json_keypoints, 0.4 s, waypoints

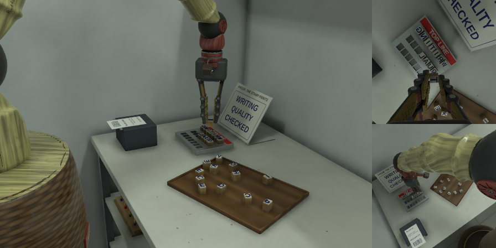R 543 413 115, 0 -1 -100, 96 -29 0, 19. Base. Camera 330 -682 531, 11 92 -37, 99 -13 0
{"arm": {"points": [543.6, 415.2, 234.8, 524.5, 419.2, 114.8, 561.9, 407.8, 114.8]}, "base": [0.0, 0.0, 0.000]}

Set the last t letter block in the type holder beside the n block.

{"arm": {"points": [517.3, 495.4, 214.1, 502.7, 491.1, 94.2, 531.2, 497.8, 94.1]}, "base": [0.1, 0.1, 0.000]}
